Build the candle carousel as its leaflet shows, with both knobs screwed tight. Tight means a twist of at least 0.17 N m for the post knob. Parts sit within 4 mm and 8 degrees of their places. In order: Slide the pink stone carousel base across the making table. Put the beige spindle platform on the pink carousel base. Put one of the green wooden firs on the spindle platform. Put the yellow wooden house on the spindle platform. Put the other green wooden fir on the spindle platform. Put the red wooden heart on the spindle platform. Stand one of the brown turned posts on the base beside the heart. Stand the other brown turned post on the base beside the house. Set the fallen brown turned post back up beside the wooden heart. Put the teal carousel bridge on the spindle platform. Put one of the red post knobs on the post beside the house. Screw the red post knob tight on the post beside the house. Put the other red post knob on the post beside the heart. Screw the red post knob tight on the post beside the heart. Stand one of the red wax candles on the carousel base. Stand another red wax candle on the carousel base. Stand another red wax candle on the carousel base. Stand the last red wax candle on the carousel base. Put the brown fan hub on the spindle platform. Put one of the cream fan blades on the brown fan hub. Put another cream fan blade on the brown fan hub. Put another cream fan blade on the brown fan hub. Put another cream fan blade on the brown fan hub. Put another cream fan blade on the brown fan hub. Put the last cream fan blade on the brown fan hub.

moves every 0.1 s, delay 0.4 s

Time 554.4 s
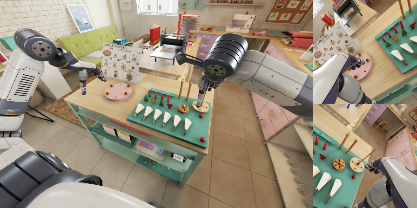C543 R547575340500600500541500591096t515488623i521606624m504606625r487607622l472604602e607550277 L430575358500600500459500409096t515512623i521394624m504394625r487393622l472396602e379581290 E525543

hold
R500498500 L500498500
R500493500e500493500 L500493500e500493500
R500486500e500486500 L500486500e500486500
R500479500e500479500 L500479500e500479500
R500474500e499476500 L500474499e500475501
R500471500e499473500 L500471500e499472501
R500475500e500476500 L500475500e500475501
R500478500e500477500 L500478500e500478500
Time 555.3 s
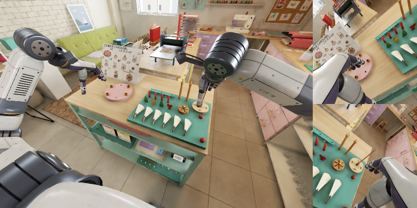C543 R547574340500600500541500591096t515488623i521606624m504606625r487607622l472604602e607550277 L430575358500600500459500409096t515512623i521394624m504394625r487393622l472396602e379581290 E525543

R500479500e500478500 L500479500e500479500
R500478500e500478500 L500478500e500478500
R500478500e500478500 L500478500e500478500
R500478500e500478500 L500478500e500478500
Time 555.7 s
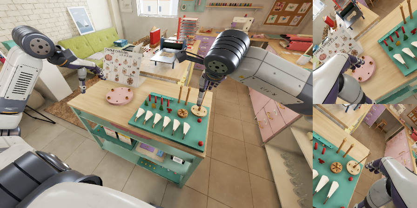C543 R547573340500600500541500591096t515488623i521606624m504606625r487607622l472604602e606549278 L430573358500600500459500409096t515512623i521394624m504394625r487393622l472396602e379580291 E525543

R500479500e500479500 L500479500e500479500
R500480500e500480500 L500480500e500480500
R500480500e500480500 L500480500e500480500
R500480500e500480500 L500481500e500480499
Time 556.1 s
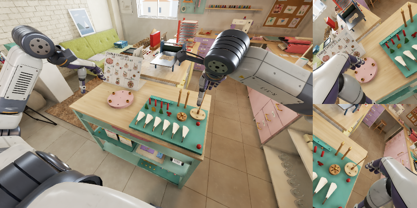C543 R547573340500600500541500591096t515488623i521606624m504606625r487607622l472604602e606549278 L430573358500600500459500409096t515512623i521394624m504394625r487393622l472396602e379580291 E525543

R500484500e501482500 L500484500e501484498
R500490500e501488500 L500490500e501489498
R500497500
hold
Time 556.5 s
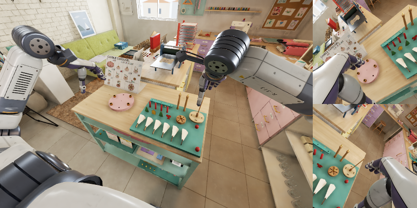C543 R547573340500600500541500591096t515488623i521606624m504606625r487607622l472604602e606549277 L430573358500600500459500409096t515512623i521394624m504394625r487393622l472396602e379580291 E525543

hold
hold
hold
B500500499
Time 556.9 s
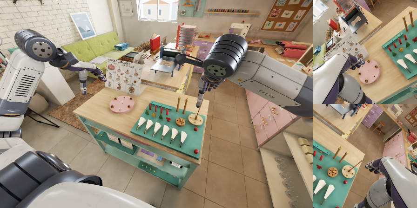C543 R547575340500600500541500591096t515488623i521606624m504606625r487607622l472604602e607551278 L430575358500600500459500409096t515512623i521394624m504394625r487393622l472396602e379581290 E525543

B500500491
B500500477
B500500460
B500500446
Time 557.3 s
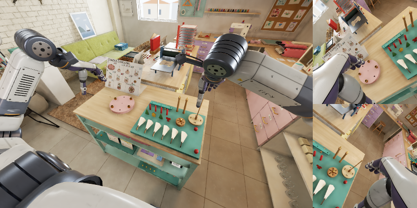C543 R547575340500600500541500591096t515488623i521606624m504606625r487607622l472604602e607551277 L430575358500600500459500409096t515512623i521394624m504394625r487393622l472396602e379581290 E525543

B500500435
B500500429
B500500427
B500500431
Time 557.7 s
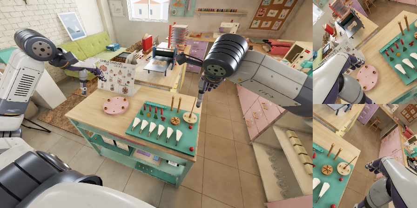C543 R547575340500600500541500591096t515488623i521606624m504606625r487607622l472604602e606551280 L430575358500600500459500409096t515512623i521394624m504394625r487393622l472396602e379581288 E525543

L499500500 B500500440
B500500451
B500500468
B500500484
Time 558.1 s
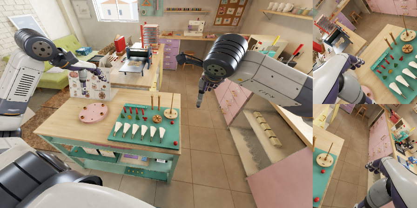C543 R547575340500600500541500591096t515488623i521606624m504606625r487607622l472604602e605551280 L430575358500600500459499409096t515512623i521394624m504394625r487393622l472396602e377581287 E525543

hold
hold
hold
hold
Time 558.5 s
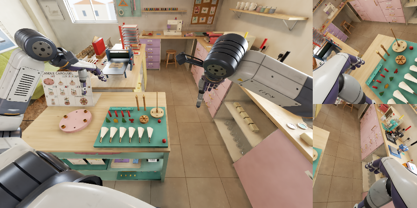C543 R547575340500600500541500591096t515488623i521606624m504606625r487607622l472604602e606551278 L430575358499600500459499409096t515512623i521394624m504394625r487393622l472396602e378581290 E525543

hold
E506500
E527499
E557497
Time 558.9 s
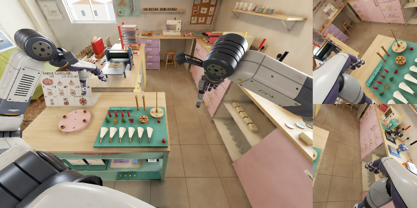C543 R547575340500600500541500591096t515488623i521606624m504606625r487607622l472604602e607551277 L430575358500600500459500409096t515512623i521394624m504394625r487393622l472396602e380581290 E525543

E584495
E593495
E578496
hold
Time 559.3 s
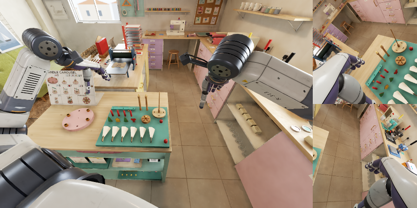C543 R553575337500600500546500589096t515488623i521606624m504606625r487607622l472604602e609551272 L437575362500600500454500411096t515512623i521394624m504394625r487393622l472396602e383581297 E528543

hold
hold
hold
hold
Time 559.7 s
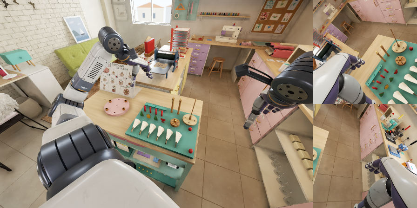C542 R587575313500600500574500567096t515488623i521606624m504606625r487607622l472604602e617551232 L487576376500600500426500433096t515512623i521394624m504394625r487393622l472396602e414582333 E548542

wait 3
Li501500500r500505501
Lm501500500r500528499l501515506
Li502500500m502500500r501559478l505546502
Lr502557452l507562477
Lr503531449l505545453
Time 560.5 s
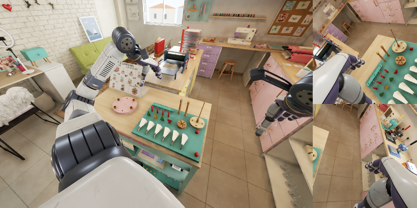C542 R591575309500600500577500564096t515488623i521606624m504606625r487607622l472604602e618551226 L494576376500600500423500436096t515512623i521394624m504394625r487393622l472396602e419582338 E551542

Lr501507469l502516461
Ll500500480
hold
L499501502r500500499
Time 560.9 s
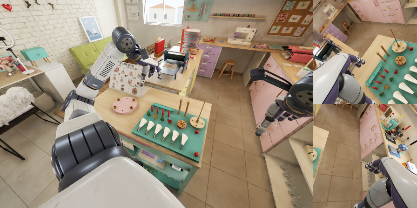C542 R591575309500600500577500564096t515488623i521606624m504606625r487607622l472604602e618551226 L494576376500600500423500436096t515512623i523395624m506394625r489453598l476445602e419582338 E551542

L495503511500496499500l501500499
L484508530500489496500l501500499
L468517553500480495500e495516489
L447529568500473495500e493520484
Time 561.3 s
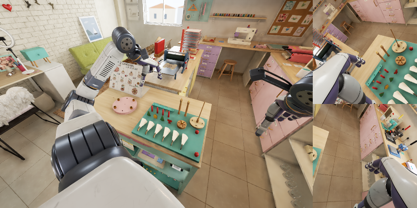C542 R591575309500600500577500564096t515488623i521606624m504606625r487607622l472604602e618551226 L494576376500600500423500436096t515512623i523394624m506394625r490460567l478461561e419582338 E551542

L427543573500468498500e492524480
L412553565500467501500e493526478
L411555548499470505500e493522478
L426546528499477506500e494516482
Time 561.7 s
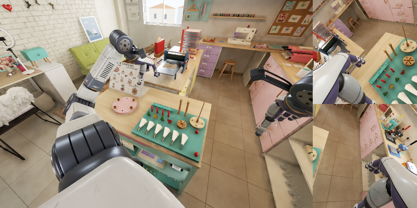C542 R591575309500600500577500564096t515488623i521606624m504606625r487607622l472604602e617551227 L488579387504600500433503426096t515512623i523394624m506394625r490460566l479461560e418586336 E551542

L451531514499486505500
L477514505500493503500
hold
hold
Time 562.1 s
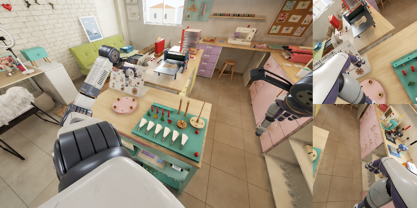C542 R591575308500600500577500564096t515488623i521606624m504606625r487607622l472604602e618551226 L457597412505600500469501405096t515512623i523394624m506394625r490460566l479461560e416594328 E551542

hold
hold
R503500496500501500500 L494508502t500489501i500515501m500512500
R507500491500502500500e504492490 L488518505
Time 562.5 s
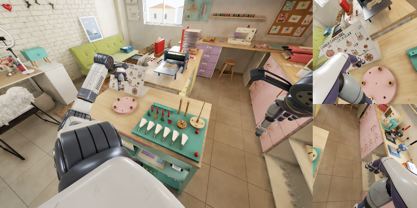C542 R591575309500600500577500564096t515488623i521606624m504606625r487607622l472604602e618551226 L444606416501600499482499402096t515512623i523394624m506394625r490460566l479461560e415597325 E551542

R514500483500505500500e508483479 L478532509500499500500t500487501i500512500m500512500
R519500476500507500500e510479471 L469542512501498500500t500488500i500511500m500512500
R525499467500509500500e512487464 L461549514501497500500t500488500i500510500m500512500
R528499461500510500500e511488460 L457551515500496500500t500490500i500505500m500506500
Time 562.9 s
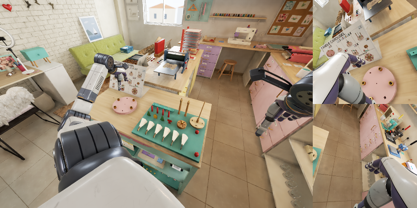C542 R592575308500600500577500563096t515488623i521606624m504606625r487607622l472604602e618551226 L443606416500600500482500402096t515509624i523399625m506397625r490460566l479461560e415597324 E551542

R528499459500510500500e510488456 L457549517500496500500t500496500i500503500m500505500
R526500459500510500500e507490458 L459550518501497501500t500501500i500501500m500501500
R522501462499510500500 L463552517501497501500t500492499i500506499m500505499r500499499l500500499
R518501467499509500500 L469554513t500498500i501500500m500502500r500499500
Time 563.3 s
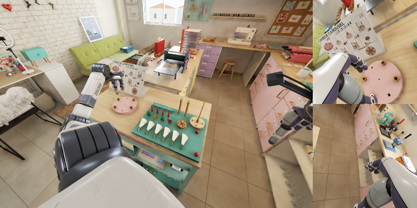C542 R599575299500600500583500556096t515488623i521606624m504606625r487607622l472604602e622545215 L431622420500600500484500401062t515492624i523417626m506414625r490460566l479461560e415602321 E551542

R512500477499506500500 L480545508501498501500t500491499i500504500m500506499r500500499
R508500486500503500500e500496485 L490533503t500502500i500498500m500499500r500500501
R504500493e500496490 L497518501t500503500i500498500l501500500
R501500497500501500500e500497496
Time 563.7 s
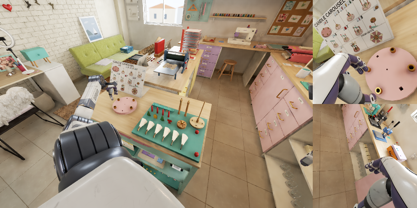C542 R610575283500600500590500544096t515488623i521606624m504606625r487607622l472604602e625542199 L415642427500600499489499401053t515487624i523421625m506419625r490460566l479461560e418602323 E551542

hold
hold
hold
hold
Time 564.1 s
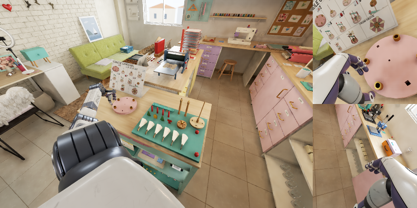C542 R613575276500600500592500539096t515488623i521606624m504606625r487607622l472604602e626541191 L409657429500600500490500400049t515485624i523421625m506421625r490460566l479461559e421604325 E551542

L500510499500500499500
L501520499
L501527499
L501526500
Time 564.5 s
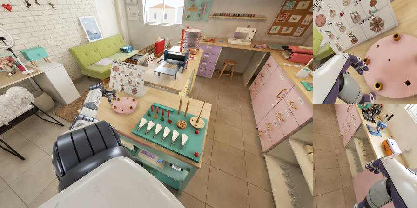C542 R613575276500600500592500538096t515488623i521606624m504606625r487607622l472604602e626541191 L409657429499600500490500400052t515486624i524420625m506420625r490460566l479461559e421604325 E551542

L501525499
L501519500
L501510500
hold
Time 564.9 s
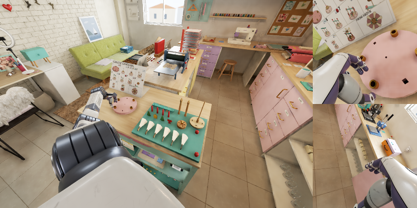C542 R613575276500600500592500538096t515488623i521606624m504606625r487607622l472604602e626541192 L410665428500600500490500400052t515486624i524420625m506420625r490460566l479461559e423605326 E551542

hold
hold
hold
Lt500494500i500506500m500505500
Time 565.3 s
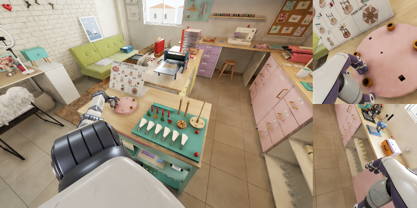C542 R613575276500600500592500538096t515488623i521606624m504606625r487607622l472604602e626541191 L410671428500600500490500400052t515486624i524420625m506420625r490460566l479461559e426606327 E551542

Lt500488500i500512500m500511500
Lt500488500i500512500m500511500
Lt500490500i500512500m500511500
Lt500491500i500505500m500510500
Lt500495500i500505500m500504500
Lt500497500i500504500m500504500
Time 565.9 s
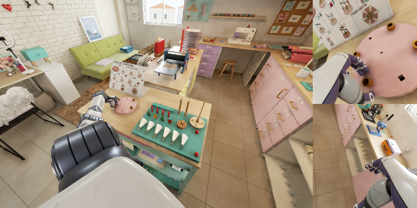C542 R613575276500600500592500538096t515488623i521606624m504606625r487607622l472604602e626541192 L410671428500600500490500400041t515481624i524426625m506425625r490460566l479461559e426606327 E551542

Lt501492497i499505498m500503498r500500499
Lt502477491i498511496m500510495r500500497l500500498
Lt504467484i497516493m499515492
Lt504467485r500500497l501500497
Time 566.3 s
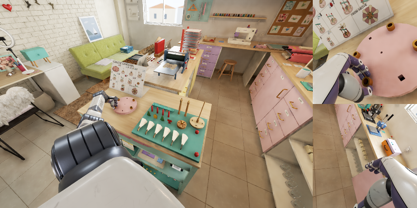C542 R613575276500600500592500538096t515488623i521606624m504606625r487607622l472604602e626541192 L410671428500600500490500400019t515470625i524436625m506437625r490460566l479461559e426606327 E551542

Lt503468485i498516494m500515493r500500497
L500499500500499500500t503467484i498518493m500516492r500500497l501499497
R500500500 L504499495500496500500t502468485i498517493m500516493r500500497
L510500489500492500500t500475490i498513496m500513495r500500497l500500498
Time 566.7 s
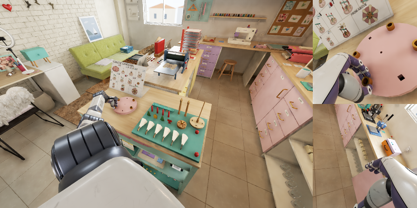C542 R613575276500600500592500538096t515488623i521606624m504606625r487607622l472604602e626541192 L410671428500600500490500400014t516468623i523439625m506439624r490460564l479461558e426606327 E551542

L515501480499488500500t499485494i498505498m501510496r500499497l500500498
L517501474499485500500m501512495l500499498
L517502469499484500500t499486495r500499498
L514502468499485499500t499486495i498507498m501517493r500499498l500499499
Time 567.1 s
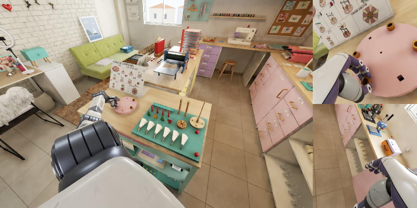C542 R613575276500600500592500538096t515488623i521606624m504606625r487607622l472604602e626541191 L411671427500600500493500400010t517465623i524443624m504437625r490460561l479460554e426607326 E551542

L511502467499486499500t499484494i498509497m500518492l500499499
L507503466499487500500m500519492r500499499
L501502466499489500500r499499499
L495502465499492500500r499499499
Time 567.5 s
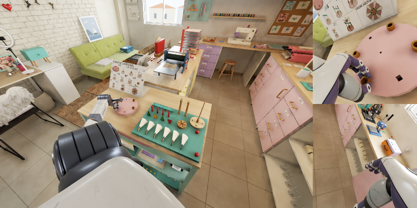C542 R613575276500600500592500538096t515488623i521606624m504606625r487607622l472604602e626541191 L417671419500600501511501401011t516463622i524441624m505435626r490459558l479460552e424616313 E551542

L489501465498495500500
L485501466498497500500t498485494m500518492
L481501469498499500500
L481501472499501500500t497486495
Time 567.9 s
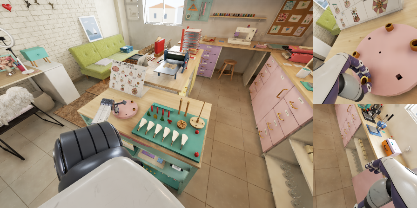C542 R613575276500600500592500538096t515488623i521606624m504606625r487607622l472604602e626541191 L420671408500600501529501404010t517463622i524441625m505435626r490458556l478459551e425623301 E551542

L481502476499502500500
L483502481499502500500
L489502488t496486494i498507497
L494501493
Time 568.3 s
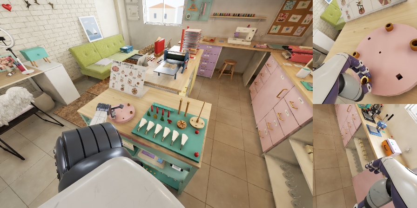C542 R613575276500600500592500538096t515488623i521606624m504606625r487607622l472604602e625541191 L415671396500600501533501406010t517463623i524441625m506435626r490457556l478459551e423625290 E551542

hold
Lt497484494
L498501497t497482493i498508497m499518491
L500499499500500500500t497481492m499519491
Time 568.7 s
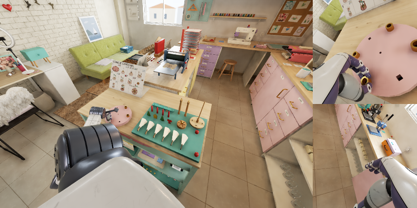C542 R613575276500600500592500538096t515488623i521606624m504606625r487607622l472604602e625541191 L410671390501600501531501405011t517464623i524442624m506436625r490457556l478459551e419624283 E551542

Lt497480492i498510497m500520490
hold
hold
hold
L500499499500500500500
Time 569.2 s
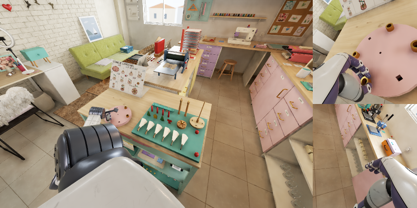C542 R613575276500600500592500538096t515488623i521606624m504606625r487607622l472604602e625541191 L410671390501600501531500405010t516464623i523442624m504436625r490457556l478459551e420624283 E551542

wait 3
Lt498483494i499506498m499516493
Lt499493498i500502499m500506498
Lt500501500i500499500m500499500
Lt500503500i500497500m501497500
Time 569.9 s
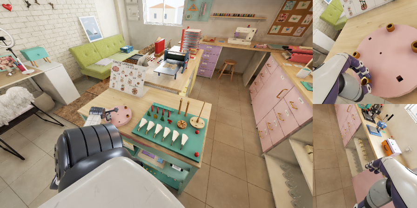C542 R613575276500600500592500538096t515488623i521606624m504606625r487607622l472604602e626541191 L410671390501600501531501405011t516465623i524443624m506436625r490457556l478459551e420624283 E551542

Lt499505500i500496500m500496500
L500500500t499517500i501483500m500486499r500502503l501502502
Lt499515501i501479500m500486499r500502506l500502505
Li499486501m500493500r500501505l501502505
Li499496500m500501500l500500502
Li499502500r500500502l500500502
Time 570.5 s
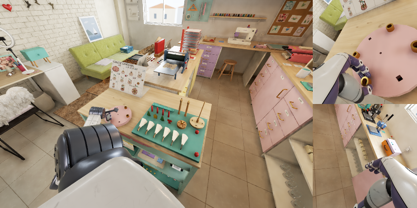C542 R613575276500600500592500538096t515488623i521606624m504606625r487607622l472604602e626541191 L410671390501600501531501405020t516470623i524438625m506431626r490458556l478459551e420624283 E551542

Lt500501500r500500502l500500502
Ll501501503
L500499500r500500502l501500502
L499494499499500500500r500500502
L498487498r500500502
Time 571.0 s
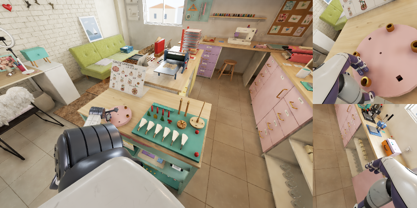C542 R613575276500600500592500538096t515488623i521606624m504606625r487607622l472604602e626541191 L410671390501600501531501405046t515483624i524423625m506423625r490459563l478461557e420624283 E551542

L505481498l500500501
L515478499500501499500
L530478498501503496500
L542479496502505492500
L555483494503506488500
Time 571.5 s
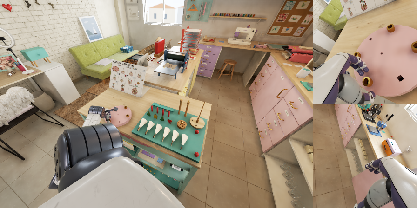C542 R613575276500600500592500538096t515488623i521606624m504606625r487607622l472604602e626541191 L410669389501600500531500405046t515484624i524423625m506423625r490459565l479461559e419623283 E551542

L562485493503507486500
L567489492503508485500
L566492491503508485500
L567494490502507486500
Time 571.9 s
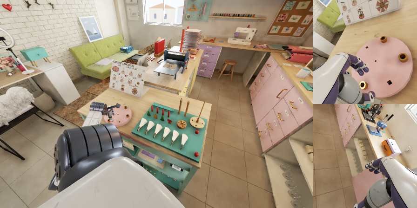C542 R613575276500600500592500538096t515488623i521606624m504606625r487607622l472604602e626541191 L421660389506600502528500404046t515484624i524423625m506423625r490459566l479461560e420624283 E551542

L567495490501506488500
L569495491501506488500
L569495493501506488500
L568496494501506488500
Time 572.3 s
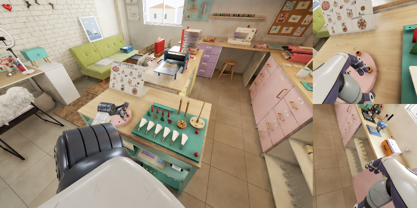C542 R613575276500600500592500538096t515488623i521606624m504606625r487607622l472604602e626541192 L447655386526597505518500402046t515484624i524423625m506423625r490459566l479461560e427629280 E551542

L568498495501506489500
L568500496500506489500e520506508
L568501497500505489500e515504511
L567501497500505488500e516504512
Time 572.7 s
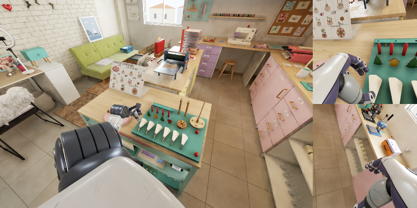C542 R613575276500600500592500538096t515488623i521606624m504606625r487607622l472604602e626541192 L475653382541591504509500400046t515484624i524423625m506423625r490459566l479461560e437634280 E551542

L568502497500506488500e517503514
L568504498500506489500e524503515
L569506501499505490500e527502517
L570505503499504491500e531501521
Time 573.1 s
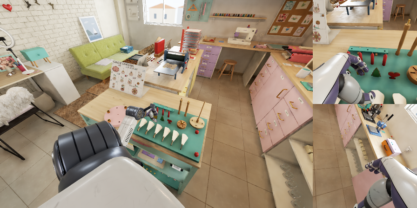C542 R613575276500600500592500538096t515488623i521606624m504606625r487607622l472604602e625541192 L503652381555584500501500400046t515484624i524423625m506423625r490459566l479461560e446637283 E551542

L568503506500503494500e535500523
L566503510e536497527
L563504513500500499500e540494526
L549505514e532492524
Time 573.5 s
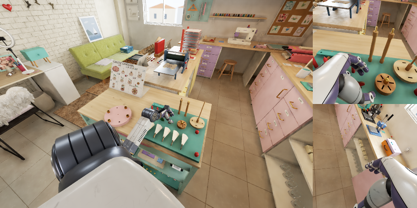C542 R613575276500600500592500538096t515488623i521606624m504606625r487607622l472604602e626541192 L532653380567574495493499400046t515484624i524423625m506423625r490459566l479461560e455638289 E551542

L534506512e525493517
L516504508
hold
hold
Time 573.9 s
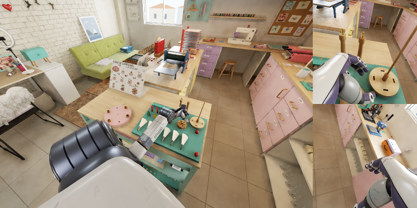C542 R613575276500600500592500538096t515488623i521606624m504606625r487607622l472604602e626541191 L559654383571570493491500400046t515484624i524423625m506423625r490459566l479461560e470637300 E551542

L499500500
hold
hold
hold
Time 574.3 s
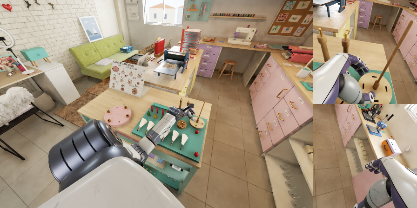C542 R613575276500600500592500538096t515488623i521606624m504606625r487607622l472604602e626541191 L568656387571570493491499400046t515484624i524423625m506423625r490459566l479461560e476635305 E551542

L500501501
hold
hold
hold
L506506500
